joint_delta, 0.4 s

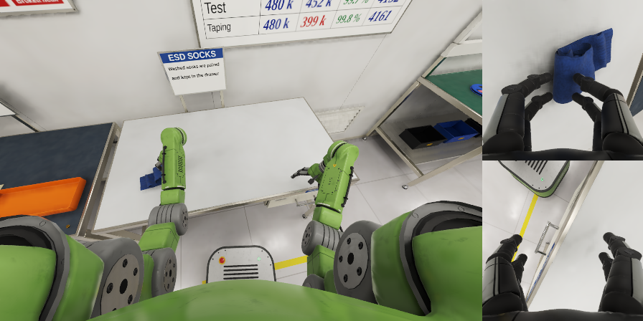R joints 27 -24 68 60 133 142 62, 416 -326 847, -3 17 -98, 79 61 8, 126, tips 18 -71 147, 18 71 147, -18 71 147, -18 -71 147. L joints 6 3 39 62 111 125 35, 534 351 847, 0 42 -91, 0 91 42, 31, tips 18 23 147, 18 -24 147, -18 -24 147, -18 24 147. Torso joints 717. Base. Camera 104 -3 1551, 55 -2 -83, -3 -100 0

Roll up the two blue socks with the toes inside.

R500501500500500500500499t500500500i500500500m500501500r500500500 L509483473523548430501484t500490500i500508500m500508500r500492500 B500500500
